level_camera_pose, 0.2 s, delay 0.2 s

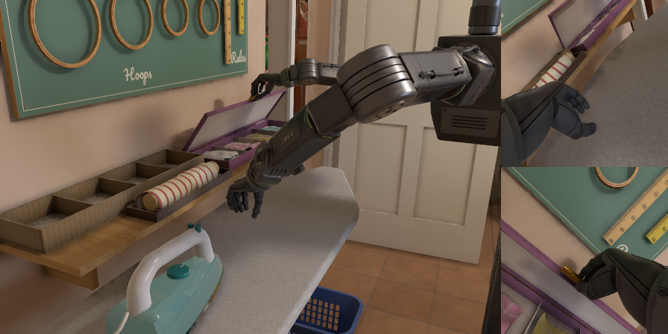R 19 220 1503, -51 82 27, -73 -58 37, 3, tips 13 33 103, 18 49 105, 4 50 105, -10 50 102, -23 47 92. L -4 414 959, -3 99 15, 59 14 -79, 26, tips 12 -20 104, 18 -59 105, 3 -59 105, -11 -59 102, -24 -60 92. Base. Camera 1366, 0 30 95, 100 0 0
R505555626449582527427442537003t500500500i500500500m500500500r500500500l500500500 L499603490497599515559514421026t500500500i500500500m500500500r500500500l500500500 B500500500

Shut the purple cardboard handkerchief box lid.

R513563622433567533441425530000t500504499i500498499m500498499r500499500l500499500
